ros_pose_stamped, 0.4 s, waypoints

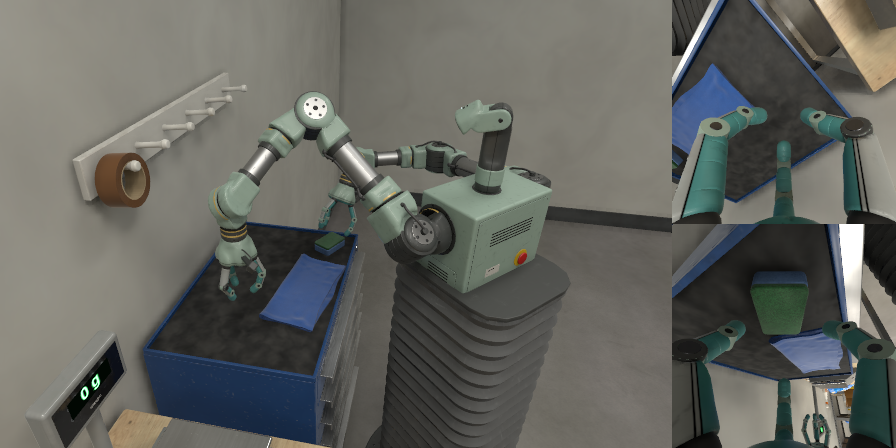R 533 115 88, -14 50 -86, -95 17 26, 97, tips 0 -57 147, 49 28 147, -49 29 147. L 261 560 194, 0 0 -100, -50 87 0, 45, tips 0 30 147, 26 -16 147, -26 -15 146. Camera -624 886 918, 71 -49 -51, -56 -83 1
right_pose: {position: {x: 0.5328, y: 0.1148, z: 0.0882}, orientation: {x: -0.593, y: 0.759, z: 0.250, w: 0.100}}
right_gripper: {position: 0.0973}
right_thumb: {thumb_x: 0.0000, thumb_y: -0.0568, thumb_z: 0.1470}
right_index: {index_x: 0.0489, index_y: 0.0283, index_z: 0.1469}
right_middle: {middle_x: -0.0489, middle_y: 0.0286, middle_z: 0.1467}
left_pose: {position: {x: 0.2612, y: 0.5604, z: 0.1935}, orientation: {x: 0.259, y: -0.966, z: 0.001, w: 0.000}}
left_gripper: {position: 0.0447}
left_thumb: {thumb_x: 0.0000, thumb_y: 0.0301, thumb_z: 0.1467}
left_index: {index_x: 0.0264, index_y: -0.0155, index_z: 0.1469}
left_middle: {middle_x: -0.0262, middle_y: -0.0153, middle_z: 0.1461}

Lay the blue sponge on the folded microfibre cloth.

right_pose: {position: {x: 0.5305, y: 0.1284, z: 0.0392}, orientation: {x: -0.593, y: 0.759, z: 0.249, w: 0.101}}
right_gripper: {position: 0.0864}
right_thumb: {thumb_x: 0.0000, thumb_y: -0.0492, thumb_z: 0.1470}
right_index: {index_x: 0.0415, index_y: 0.0239, index_z: 0.1469}
right_middle: {middle_x: -0.0416, middle_y: 0.0242, middle_z: 0.1467}
left_pose: {position: {x: 0.2613, y: 0.5604, z: 0.1935}, orientation: {x: 0.258, y: -0.966, z: 0.001, w: 0.000}}
left_gripper: {position: 0.0446}
left_thumb: {thumb_x: 0.0000, thumb_y: 0.0305, thumb_z: 0.1471}
left_index: {index_x: 0.0261, index_y: -0.0155, index_z: 0.1468}
left_middle: {middle_x: -0.0268, middle_y: -0.0153, middle_z: 0.1465}
